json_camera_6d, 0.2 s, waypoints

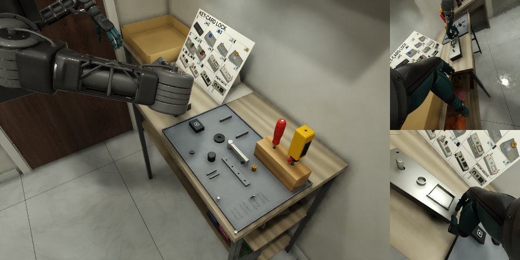R -77 -97 1137, -9 81 58, 74 -34 58, 10, tips 18 29 107, 18 64 108, 6 44 73, -10 41 65. L -427 -423 1312, 0 70 71, -84 -39 39, 96, tips 15 12 123, 21 -106 124, 4 -106 125, -13 -107 122. Base. Camera 783, -1 -71 -71
{"right": {"position": [-0.077, -0.097, 1.137], "rotation": [-0.666, -0.483, 0.569, 0.741, -0.336, 0.582], "gripper": 0.010, "thumb": [0.018, 0.029, 0.107], "index": [0.018, 0.064, 0.108], "middle": [0.006, 0.044, 0.073], "ring": [-0.010, 0.041, 0.065]}, "left": {"position": [-0.427, -0.423, 1.312], "rotation": [-0.546, 0.596, -0.589, -0.838, -0.386, 0.386], "gripper": 0.096, "thumb": [0.015, 0.012, 0.123], "index": [0.021, -0.106, 0.124], "middle": [0.004, -0.106, 0.125], "ring": [-0.013, -0.107, 0.122]}, "base": [0.000, 0.000, 0.000]}

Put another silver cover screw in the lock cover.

{"right": {"position": [-0.076, -0.097, 1.137], "rotation": [-0.663, -0.477, 0.577, 0.745, -0.343, 0.573], "gripper": 0.009, "thumb": [0.018, 0.028, 0.107], "index": [0.018, 0.064, 0.107], "middle": [0.006, 0.043, 0.074], "ring": [-0.010, 0.041, 0.066]}, "left": {"position": [-0.426, -0.423, 1.311], "rotation": [-0.547, 0.595, -0.589, -0.837, -0.378, 0.395], "gripper": 0.096, "thumb": [0.015, 0.012, 0.123], "index": [0.021, -0.106, 0.124], "middle": [0.004, -0.106, 0.125], "ring": [-0.013, -0.107, 0.122]}, "base": [0.001, 0.000, 0.000]}
